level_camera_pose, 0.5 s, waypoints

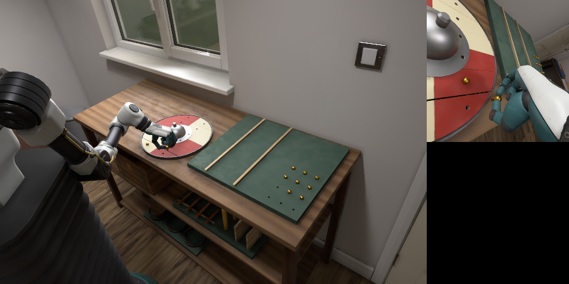R -276 759 975, 9 98 -20, 98 -5 18, 3, tips 18 33 106, 19 58 108, 6 45 66, -10 42 58, -22 41 52. Base. Camera 814, -6 60 79, 99 11 0
R431690494509598480598495518003t500500500i500500500m500500500r500500500l500500500 B500500500

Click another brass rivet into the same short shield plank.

R423694500509598480598495518000t500502499i501495497m500500499l501500500
